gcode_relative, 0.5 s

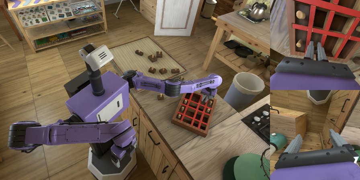R 393 -160 336, 0 0 -100, 0 100 0, 94. L 501 591 70, 0 0 -100, -98 -22 0, 14. Base. Camera 600 -337 1067, -42 50 -75, 77 64 0

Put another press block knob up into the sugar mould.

T2 G91 G1 X0.0 Y0.0 Z0.0 A0.0 B0.0 C0.0 S33.7
